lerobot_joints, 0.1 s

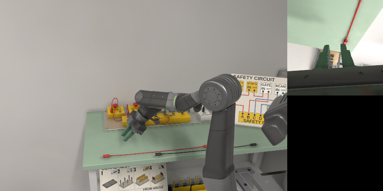R joints -34 18 87 32 54 97, 454 313 927, 10 58 -81, -97 -14 -22, 23. Torso joints 275. Base. Camera -498 411 1575, 89 -17 -41, -18 -98 2
{"j1.pos": -33.7, "j2.pos": 17.7, "j3.pos": 86.8, "j4.pos": 32.3, "j5.pos": 53.6, "j6.pos": 97.3, "grip.pos": 21, "t1.pos": 274.8, "forward.pos": 0.0, "left.pos": 0.0, "turn_left.pos": 0.0}

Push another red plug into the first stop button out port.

{"j1.pos": -33.7, "j2.pos": 19.1, "j3.pos": 88.3, "j4.pos": 40.3, "j5.pos": 52.7, "j6.pos": 98.5, "grip.pos": 21, "t1.pos": 274.8, "forward.pos": 0.0, "left.pos": 0.0, "turn_left.pos": 0.0}
